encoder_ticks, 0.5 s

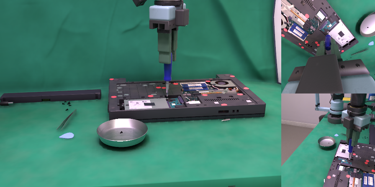R joints -21 41 101 0 90 55, 475 178 138, 0 0 -100, -57 -82 0, 19. Camera 350 -612 337, 7 94 -34, 100 -8 -2
1814,2509,3199,2047,3072,2678,19

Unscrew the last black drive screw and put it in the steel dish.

1813,2508,3200,2048,3074,3470,10
